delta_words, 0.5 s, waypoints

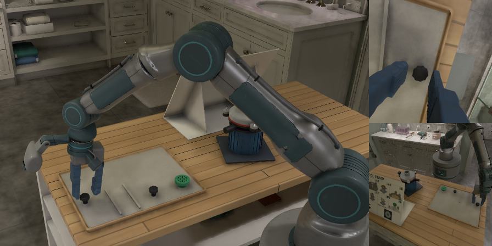R -278 756 967, -12 99 -6, -89 -14 -44, 38. Camera 805, 1 48 88, 100 -2 0

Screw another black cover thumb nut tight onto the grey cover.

R down 15 tipaway 0
